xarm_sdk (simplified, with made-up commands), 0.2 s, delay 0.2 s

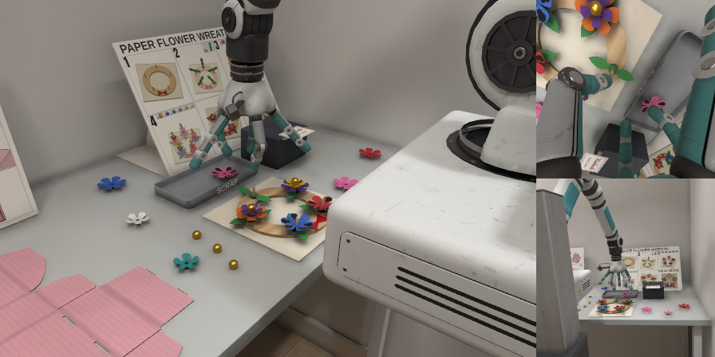R 529 -132 88, 1 0 -100, 88 -47 1, 66, tips 0 -41 147, 113 -36 129, 24 33 147, -24 33 146, -111 -36 130. Base. Camera 16 496 442, 53 -72 -45, -80 -60 3
arm.set_servo_cartesian([529.4, -131.6, 88.1, 179.4, 0.0, 61.9])
arm.set_gripper_position(353)
arm.move_thumb(0.0, -41.0, 146.5)
arm.move_index(112.6, -36.3, 129.1)
arm.move_middle(23.8, 33.1, 146.9)
arm.move_ring(-23.8, 33.0, 146.5)
arm.move_little(-111.5, -36.4, 130.4)
base.move(0.0, 0.0, 0.0)

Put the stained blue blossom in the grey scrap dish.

arm.set_servo_cartesian([421.1, -93.0, 85.9, 179.7, 0.1, 77.1])
arm.set_gripper_position(354)
arm.move_thumb(0.0, -41.1, 146.5)
arm.move_index(112.4, -36.3, 129.5)
arm.move_middle(23.7, 33.3, 146.8)
arm.move_ring(-24.5, 32.9, 146.4)
arm.move_little(-113.1, -37.1, 129.5)
base.move(0.1, 0.0, 0.0)
